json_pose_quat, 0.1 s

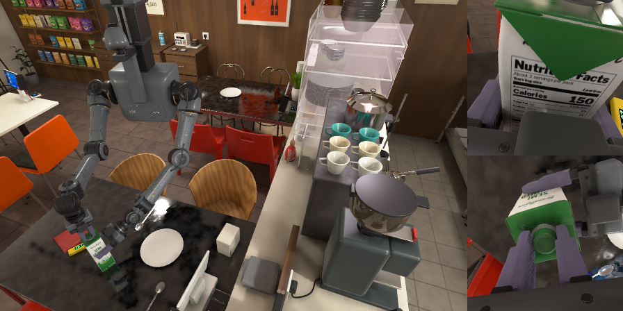R 669 -106 239, 0 0 -100, -71 70 0, 26. L 676 -112 129, 75 -61 -26, -63 -78 0, 72. Base. Camera 1261 613 1212, -77 -10 -63, -10 99 -3
{"right": {"position": [0.669, -0.106, 0.239], "rotation": [0.001, 0.384, -0.923, -0.001], "gripper": 0.026}, "left": {"position": [0.676, -0.112, 0.129], "rotation": [0.205, 0.748, -0.263, 0.574], "gripper": 0.072}, "base": [0.000, 0.000, 0.000]}

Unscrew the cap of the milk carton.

{"right": {"rotation": [0.001, 0.463, -0.886, -0.001], "gripper": 0.000}, "left": {"gripper": 0.067}}
